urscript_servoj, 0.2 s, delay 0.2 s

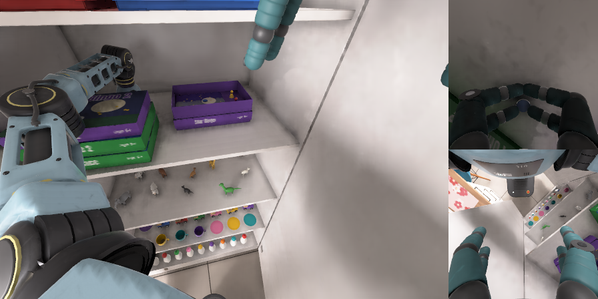R joints 163 -3 -108 56 -17 115 154, 283 43 330, 0 0 -100, 0 100 0, 112, tips 19 -66 131, 19 66 131, -19 66 131, -19 -66 131. L joints -50 109 48 48 -87 90 -31, 430 690 11, 1 18 -98, 100 -7 0, 0, tips 19 6 109, 19 -6 109, -19 -13 110, -19 14 109. Torso joints 803. Camera 123 49 359, 62 40 -67, 54 -84 0
servoj([2.8428, -0.0511, -1.8775, 0.9770, -0.2972, 2.0060, 2.6947]) # right
rq_move(0) # right
set_thumb([0.019, -0.066, 0.131]) # right
set_index([0.019, 0.066, 0.131]) # right
set_middle([-0.019, 0.066, 0.131]) # right
set_ring([-0.019, -0.066, 0.131]) # right
servoj([-0.8766, 1.9069, 0.8367, 0.8418, -1.5237, 1.5667, -0.5430]) # left
rq_move(255) # left
set_thumb([0.019, 0.006, 0.109]) # left
set_index([0.019, -0.006, 0.109]) # left
set_middle([-0.019, -0.013, 0.110]) # left
set_ring([-0.019, 0.014, 0.109]) # left
set_torso([0.803])

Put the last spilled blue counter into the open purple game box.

servoj([-0.8733, 1.9179, 0.8362, 0.8271, -1.5203, 1.5723, -0.5491]) # left
set_thumb([0.019, 0.005, 0.107]) # left
set_index([0.019, -0.003, 0.106]) # left
set_middle([-0.019, -0.008, 0.106]) # left
set_ring([-0.019, 0.008, 0.106]) # left
